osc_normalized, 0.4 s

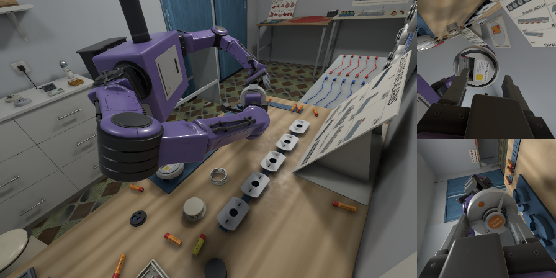R 436 -19 154, 0 99 -13, 1 -13 -99, 72. L 453 45 151, 0 -100 0, 84 0 54, 65. Base. Camera 435 -666 485, -23 75 -62, 97 19 -13

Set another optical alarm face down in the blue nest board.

[0.000, 0.000, 0.000, 0.000, 0.000, 0.000, -0.27, 0.009, -0.006, -0.002, -0.003, 0.041, -0.001, -0.38, 0.000, 0.000, 0.000]
